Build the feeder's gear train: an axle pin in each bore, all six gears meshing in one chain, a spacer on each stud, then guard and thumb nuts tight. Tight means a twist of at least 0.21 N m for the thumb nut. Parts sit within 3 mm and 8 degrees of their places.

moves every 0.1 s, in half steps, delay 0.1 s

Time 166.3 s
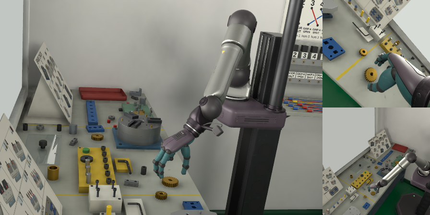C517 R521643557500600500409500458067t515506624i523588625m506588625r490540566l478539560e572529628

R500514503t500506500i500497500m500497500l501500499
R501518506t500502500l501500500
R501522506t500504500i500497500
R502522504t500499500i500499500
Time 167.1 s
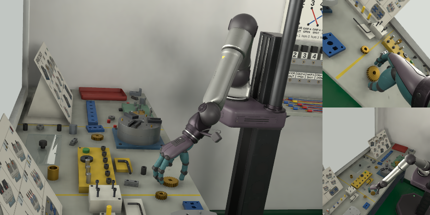C517 R521649557500600500409500458061t515509624i523585625m506586625r490540566l479539559e572532625

Re494506498
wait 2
Rt500501500i500499500
R502500504t501506500i500497500m500497500l500500499
Rt501511500i500494500m500495500r500500497l500500497
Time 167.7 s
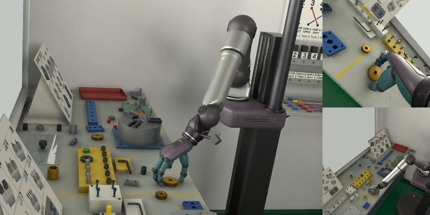C517 R521650557500600500409500458061t515509624i523584625m506585625r490540566l479539559e571533625

Rt501513499i500493500m500494499
Rt500509499i500496500m500495499r500500497
R502502501t500512498i500493499m500494499r500500497l501500498
Rt501514498i500492499m500493499l501501498
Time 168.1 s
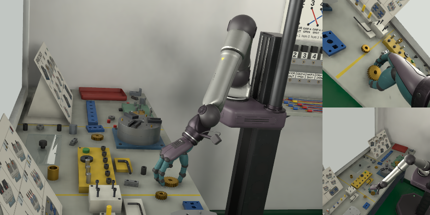C517 R521650557500600500409500458049t515516624i523580625m506580624r490540563l479539557e571533625

Rt501516498i499490499m500492499r500500497l501501498
Ri499490499m500492499r500500497l500500498
Rt502517497m500491499l500500498
Rr500501497l500500498
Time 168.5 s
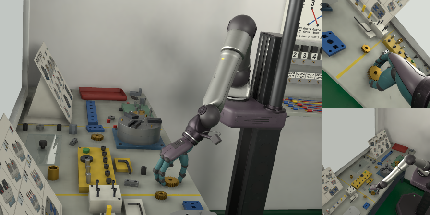C517 R521650557500600500409500458046t515517624i523577625m507579625r490540559l479540554e571533625

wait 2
R500498503r500501499l500501499
R500494503
R500490503
R500484503r499501499l500501499
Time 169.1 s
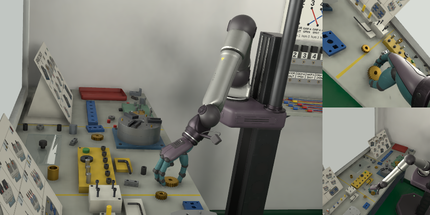C517 R521650557500600500409500458045t516517624i523577625m507578625r490542557l479541552e571533625

R502478501
R502476501
R502478501
R500478503
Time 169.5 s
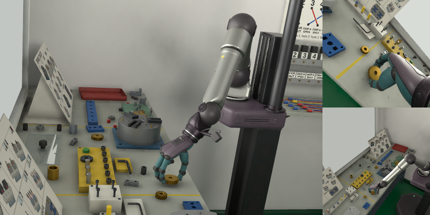C517 R521648557500600500409500458045t516517624i523577625m507578625r490542556l478542551e571531627

R500480503
R500482503
hold
hold
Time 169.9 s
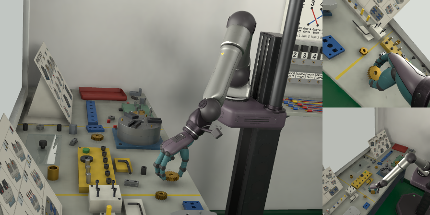C517 R521645557500600500409500458045t516517624i523577625m507578625r490542556l478542551e571530628

hold
hold
R502492501
R502486504
R502478504
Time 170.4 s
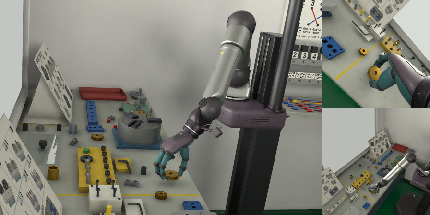C517 R521644557500600500409500458045t516517624i523577625m507578625r490542556l478542551e571529628

R501472506
R501464506
R501456508
R501450511
